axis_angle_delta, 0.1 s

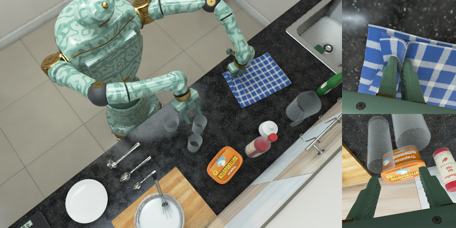R 594 89 233, 57 1 -82, 0 100 1, 56. L 513 491 21, 0 -2 -100, 24 97 -2, 8. Camera 807 -209 1280, -26 21 -94, 64 77 -1

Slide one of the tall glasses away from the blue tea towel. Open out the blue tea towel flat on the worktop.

right position: -0.2 0.9 -1.8; gripper: 7.7
left position: 0.0 0.1 -0.4; gripper: 2.3
